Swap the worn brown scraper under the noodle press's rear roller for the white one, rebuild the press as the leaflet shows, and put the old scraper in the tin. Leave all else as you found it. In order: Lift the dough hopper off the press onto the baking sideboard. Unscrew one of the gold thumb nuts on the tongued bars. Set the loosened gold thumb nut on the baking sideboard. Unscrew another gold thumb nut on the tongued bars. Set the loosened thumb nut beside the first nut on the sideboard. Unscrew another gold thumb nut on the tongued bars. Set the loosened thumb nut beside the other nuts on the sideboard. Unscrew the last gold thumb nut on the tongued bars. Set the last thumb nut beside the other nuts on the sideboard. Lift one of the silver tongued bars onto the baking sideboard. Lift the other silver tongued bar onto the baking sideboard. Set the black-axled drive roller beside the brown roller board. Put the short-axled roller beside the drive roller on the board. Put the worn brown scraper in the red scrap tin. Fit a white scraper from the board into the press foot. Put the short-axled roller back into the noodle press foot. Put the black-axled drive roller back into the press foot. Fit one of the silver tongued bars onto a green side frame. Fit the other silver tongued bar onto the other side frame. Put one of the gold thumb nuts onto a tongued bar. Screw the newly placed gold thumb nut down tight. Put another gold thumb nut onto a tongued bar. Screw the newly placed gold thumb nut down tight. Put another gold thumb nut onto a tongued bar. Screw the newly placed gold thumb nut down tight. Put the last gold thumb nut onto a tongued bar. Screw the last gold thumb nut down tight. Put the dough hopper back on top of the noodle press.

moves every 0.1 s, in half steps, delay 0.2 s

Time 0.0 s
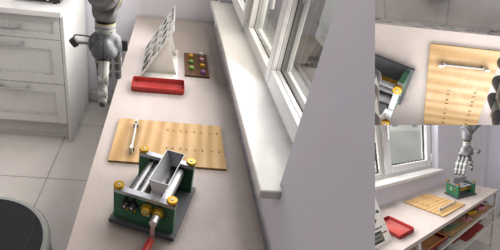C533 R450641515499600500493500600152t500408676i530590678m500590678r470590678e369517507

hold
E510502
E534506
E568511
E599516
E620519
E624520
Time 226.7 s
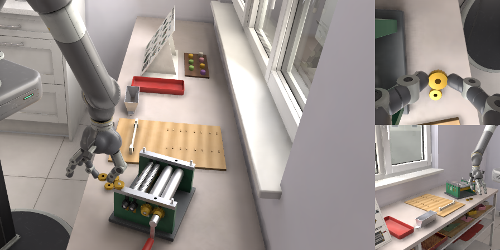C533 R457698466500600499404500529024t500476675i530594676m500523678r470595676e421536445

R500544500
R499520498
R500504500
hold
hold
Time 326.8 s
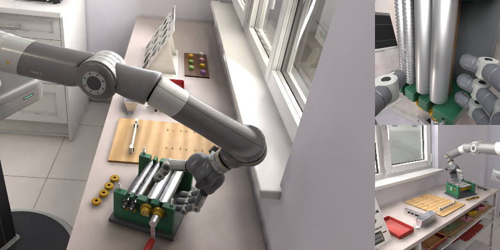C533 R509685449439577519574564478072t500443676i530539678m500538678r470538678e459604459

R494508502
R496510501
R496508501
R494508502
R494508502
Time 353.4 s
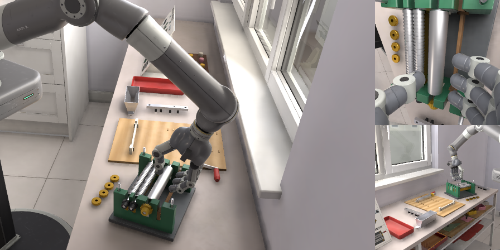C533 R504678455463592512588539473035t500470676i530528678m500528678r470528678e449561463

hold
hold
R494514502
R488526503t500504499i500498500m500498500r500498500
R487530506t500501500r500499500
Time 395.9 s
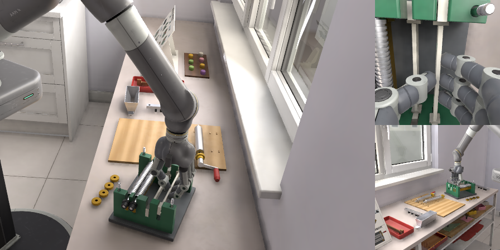C533 R508689458500600501596500471001t500487676i530511678m500511678r470511678e441548468

R500510500
R500512500
R499512498
R499510498
R500510500
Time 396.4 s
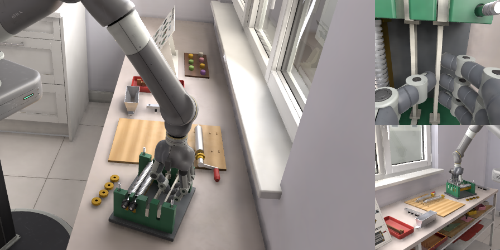C533 R508693458500600501596500471001t500487676i530511678m500511678r470511678e443550467

R500510500
R500506500
R500500500
hold
hold
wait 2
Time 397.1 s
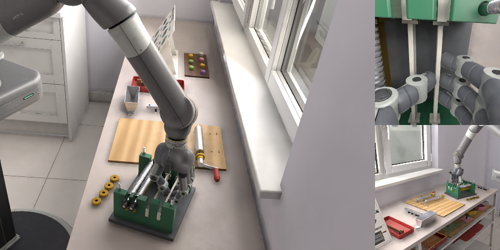C533 R508694458500600501596500471001t500487676i530511678m500511678r470511678e443551467

hold
R502500499t500510496m500494498r500494498
Rt500504498i500498499m500498499r500498499
R504500499t500499500i500501500m500501500r500501500
R504500499t500498500i500502500m500502500r500502500
R504498499t500498500i500504500m500504500r500504500
R504496499t500497499i500504500m500504500r500504500
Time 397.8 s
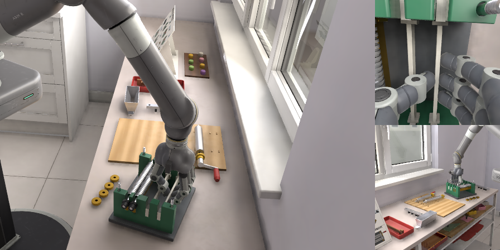C533 R508694458500600501596500471004t500484676i530512678m500512678r470512678e443551467

R502492499t500498499
R500488500i500502500m500502500r500502500
R499480498
R499474498
R500482500r500501500
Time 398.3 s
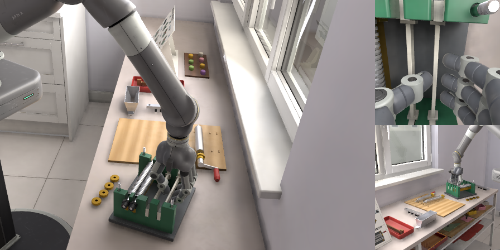C533 R509691457500600501596500471011t500481676i530516678m500516678r470516678e442549467

hold
R500500500
hold
hold
hold
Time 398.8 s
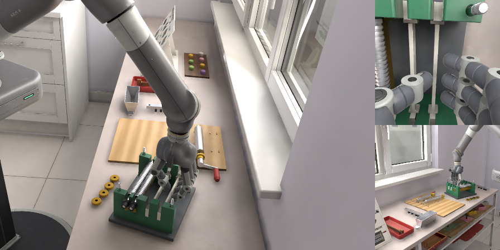C533 R509689457500600501596500471011t500481675i530516678m500516678r470517678e441548468

R500476500
R500454500
R498464501
hold
hold
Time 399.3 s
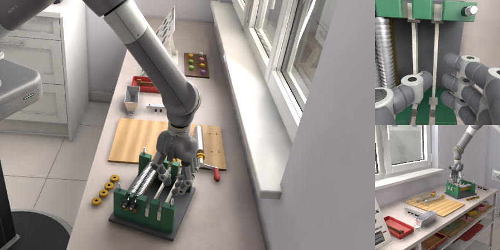C533 R509682457501600501596500471011t500481675i530516678m500516678r470517678e438544468

hold
R500476506t500495500i500505500m500505500r500504500
R500454515t500487500i500513500m500513500r500513500
R500442529t500486500i500515500m500515500r500514500
R501446541t500489500r500511500
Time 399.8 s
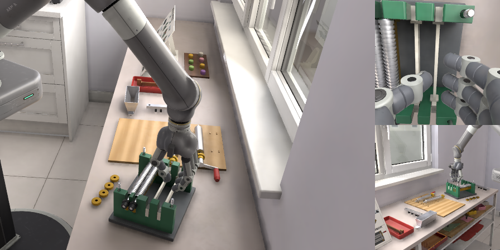C533 R509676460500600501596500471025t500475676i530523678m500523678r470523678e436541469

R505464557500498500500
R507486573501494502500
R509496585501494502500
R511498592500494500500
R509496595500494500500
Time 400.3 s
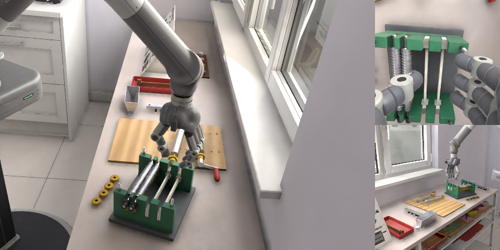C533 R510669476500600501597500474042t500467676i530532678m500532678r470531678e433537478

R509498593500494500500
R506504592499494498500
R504510590499494498500
R502518591499496498500
R501528589499496498500
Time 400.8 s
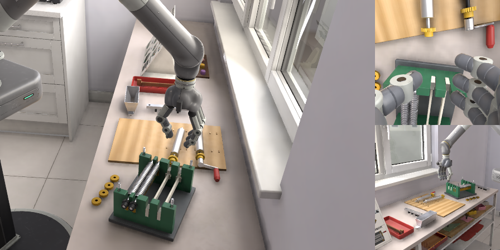C533 R512670502501600500598499479042t500467676i530532678m500532678r470531678e435539489

R501534587501494498500
R502538582501494498500
R502542574499496496500
R501548564499496496500
R500558554
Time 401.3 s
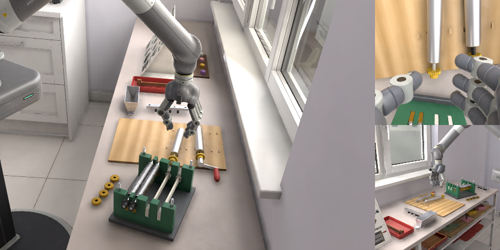C533 R512680525502600500599498484042t500467676i530532678m500532678r470531678e439546502

R503564543
R502560531
R501546520
R500524508
hold
